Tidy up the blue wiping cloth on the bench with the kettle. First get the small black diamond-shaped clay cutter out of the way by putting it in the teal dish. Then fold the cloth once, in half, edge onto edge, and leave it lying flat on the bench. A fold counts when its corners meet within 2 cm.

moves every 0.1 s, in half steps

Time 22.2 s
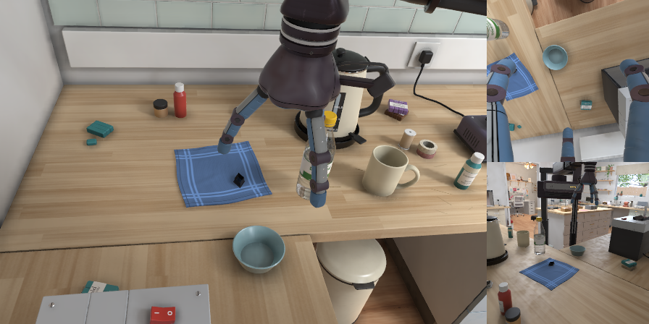C542 R516581343500600500438500421142t500418647i571541647m429541647e539519335

hold
R496500517500506500500t500506500i495497500m505497500
R494500542500514500500t500512500i490494500m510494500
R487500572500524500500t500511500i490494500m510494500
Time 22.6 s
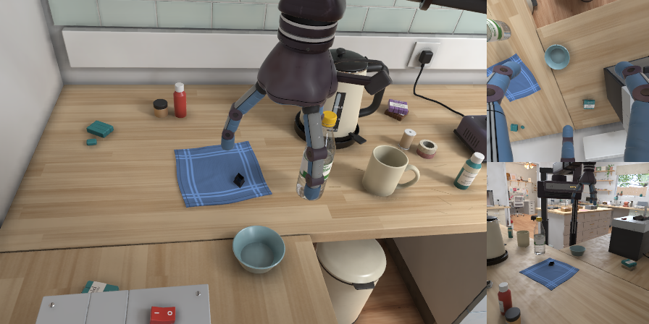C542 R515581346500600500435500424130t500427647i563536647m437536647e538519336

R483500596500532500500t500509499i491495499m509495499
R481500612500538500500t500506500i491495500m509495500
R479500623500542500500t500505500i490495500m510495500
R479500630500546500500t500506500i490494500m510494500
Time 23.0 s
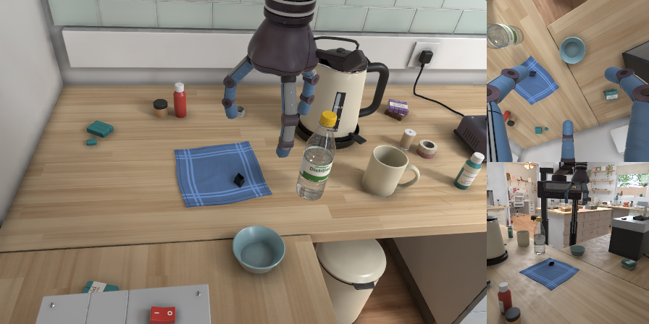C542 R512581364500600500421500439108t500435647i552530647m448530647e535519351

R478500636500548500500t500507500i490494500m510494500
R477500638502548499500t500508500i490494500m510494500
R477500638502546499500t500508500i490494500m510494500
R478500633502544499500t500508500i490494500m510494500
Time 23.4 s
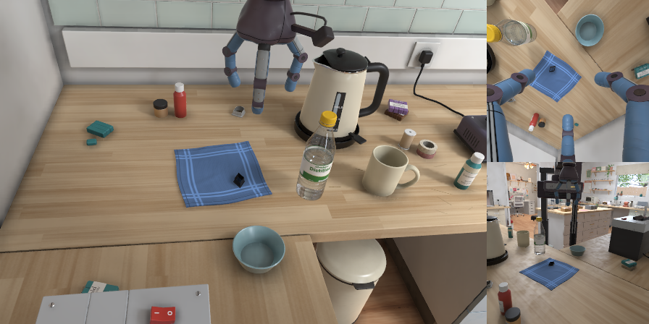C542 R508581386500600500407500462083t500445647i540523647m460523647e529519371

R480500624501542502500t500508500i490494500m510494500
R483500613501538502500t500508500i496497500m504497500
R484500601501534502500t500510500i496498500m504498500
R487500572500526500500t500512500
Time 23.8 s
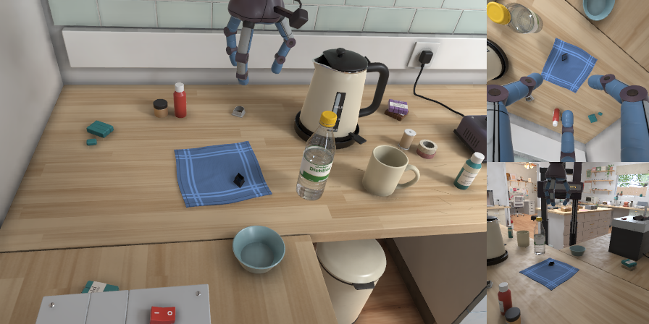C542 R505581404500600500401500483065t500456647i534519647m466519647e526519388

R492500543t500504499i492496498m508496498
Rt500513496i480489493m520489493
Rt500501500i499499500m501499500
Rt500501501i506503502m494503502
